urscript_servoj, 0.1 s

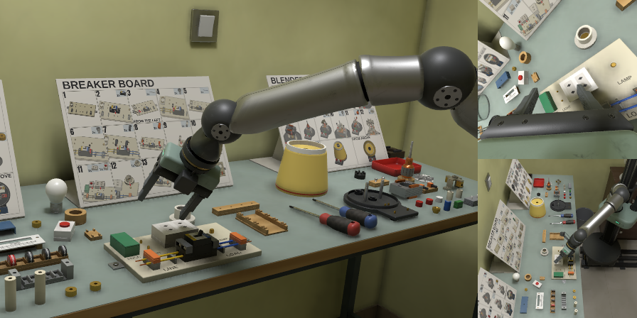R joints -28 55 -37 68 12 36 85, 790 27 93, 48 -30 -83, -88 -23 -42, 77. Torso joints 446. Camera 601 1122 500, 5 -96 -27, -99 -7 9
servoj([-0.4827, 0.9589, -0.6470, 1.1916, 0.2026, 0.6361, 1.4751])
rq_move(76)
set_torso([0.446])

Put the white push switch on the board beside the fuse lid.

servoj([-0.4778, 0.9502, -0.6513, 1.1982, 0.2600, 0.5997, 1.5657])
